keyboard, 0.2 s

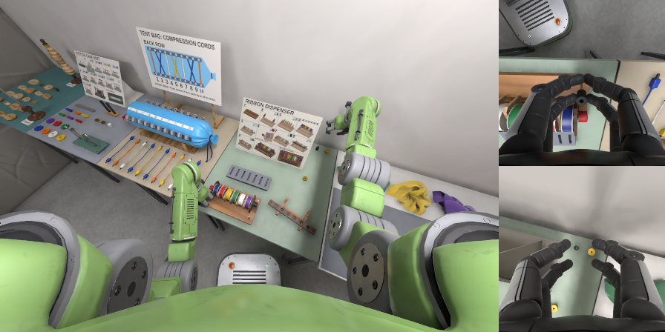R 441 625 625, 5 88 47, 99 1 -12, 31, tips 18 -23 146, 18 23 146, -18 23 146, -18 -23 146. L -217 745 282, -1 100 0, -92 -1 39, 0, tips 18 9 143, 18 -4 142, -18 -14 145, -18 14 145. Base. Head 0 57. Camera 817, 0 84 54, 100 0 0

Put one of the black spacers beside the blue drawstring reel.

R> x1 L> f6
